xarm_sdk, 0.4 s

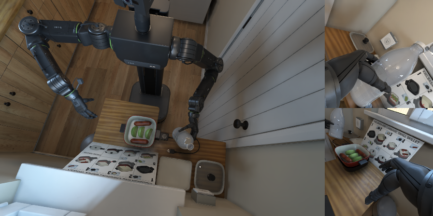R 383 -226 195, -17 38 -91, 91 41 0, 81, tips 13 -10 103, 18 89 104, 3 89 105, -10 90 102, -24 88 86. L 456 293 173, 77 -63 -9, -57 -75 32, 74, tips 11 4 105, 17 -82 106, 3 -82 105, -11 -81 102, -24 -79 90. Base. Camera 581 132 1007, -30 1 -95, -15 99 6
right.set_servo_cartesian([382.5, -226.4, 194.7, -179.8, -24.8, 113.9])
right.set_gripper_position(850)
right.move_thumb(12.6, -10.5, 103.3)
right.move_index(18.0, 89.2, 104.0)
right.move_middle(3.4, 89.2, 105.4)
right.move_ring(-10.2, 90.4, 102.3)
right.move_little(-23.7, 87.9, 85.7)
left.set_servo_cartesian([456.3, 292.7, 172.9, 106.1, -70.3, 35.5])
left.set_gripper_position(777)
left.move_thumb(11.4, 4.4, 104.9)
left.move_index(17.3, -82.1, 106.2)
left.move_middle(3.1, -81.7, 105.1)
left.move_ring(-10.8, -80.9, 102.3)
left.move_little(-23.7, -79.0, 89.8)
base.move(0.0, 0.0, 0.0)

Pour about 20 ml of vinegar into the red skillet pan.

right.set_servo_cartesian([382.3, -226.6, 194.7, -179.8, -24.8, 113.9])
right.move_thumb(12.7, -10.5, 103.3)
right.move_middle(3.4, 89.3, 105.4)
right.move_little(-23.1, 87.3, 85.6)
left.set_servo_cartesian([431.2, 226.5, 185.2, 100.7, -59.3, 23.1])
left.set_gripper_position(623)
left.move_thumb(15.4, -25.6, 106.9)
left.move_index(16.8, -68.4, 108.2)
left.move_middle(3.5, -69.4, 104.9)
left.move_ring(-10.1, -74.5, 103.0)
